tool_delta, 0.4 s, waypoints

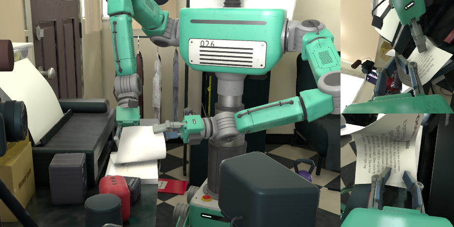R -123 416 1118, 5 77 -63, -100 0 -7, 32. L -38 351 1096, -97 0 -23, -13 82 56, 3. Base. Camera 448, 0 26 97, 100 -1 0

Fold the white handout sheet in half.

R523500469501488497521 L499500501500500500499 B500500500
